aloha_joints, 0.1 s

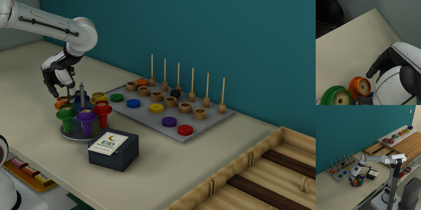R joints -5 -7 123 24 75 -136, 450 175 126, 18 5 -98, -10 99 3, 31, tips 22 30 176, 22 104 178, 9 61 105, -14 57 93, -31 55 85. Torso joints 426. Base. Camera -351 -1011 779, 66 61 -44, 68 -73 0
[-0.080, -0.131, 2.144, 0.417, 1.308, -2.376, 0.23, 0.022, 0.030, 0.176, 0.022, 0.104, 0.178, 0.009, 0.061, 0.105, -0.014, 0.057, 0.093, -0.031, 0.055, 0.085, 0.426, 0.000, 0.000, 0.000]

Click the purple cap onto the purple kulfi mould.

[-0.079, -0.157, 2.087, 0.361, 1.385, -2.339, 0.23, 0.021, 0.030, 0.176, 0.022, 0.103, 0.178, 0.009, 0.062, 0.105, -0.014, 0.057, 0.094, -0.030, 0.055, 0.085, 0.426, 0.000, 0.000, 0.000]
